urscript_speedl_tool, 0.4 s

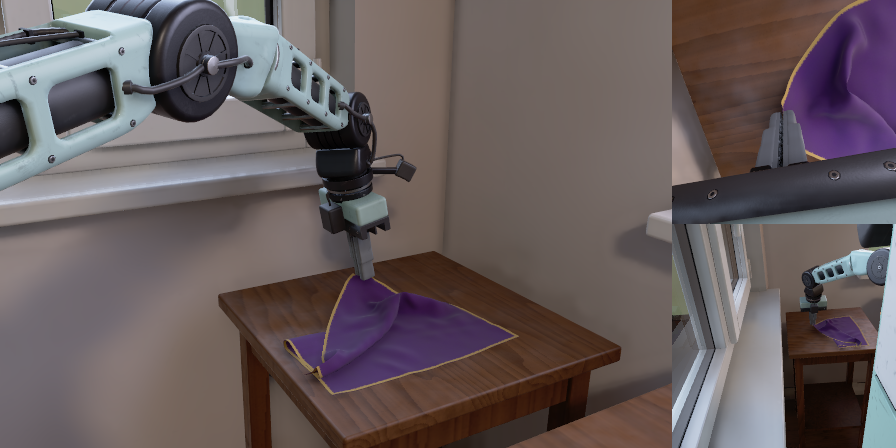R 40 352 878, 17 98 10, 48 0 -88, 2. Camera 398, 0 31 95, 100 0 0

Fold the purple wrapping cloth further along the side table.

speedl(in_tool([0.032, 0.046, -0.056, 0.09, 0.05, -0.34]), a=5)
rq_move(255)
